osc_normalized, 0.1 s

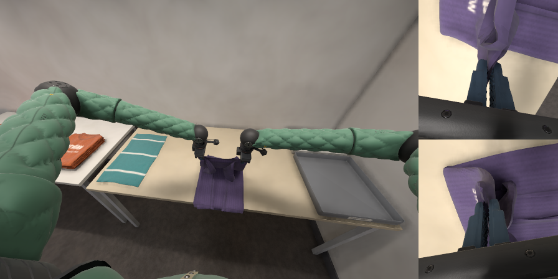R 693 -108 201, 18 0 -98, -98 -1 -18, 5. L 691 127 200, 18 -1 -98, -98 0 -18, 6. Base. Camera 150 11 820, 75 10 -66, 13 -99 0

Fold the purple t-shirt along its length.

[-0.093, -0.002, -0.076, 0.003, -0.044, -0.001, 0.92, -0.088, -0.002, -0.075, 0.011, -0.042, -0.001, 0.87, 0.000, 0.000, 0.000]
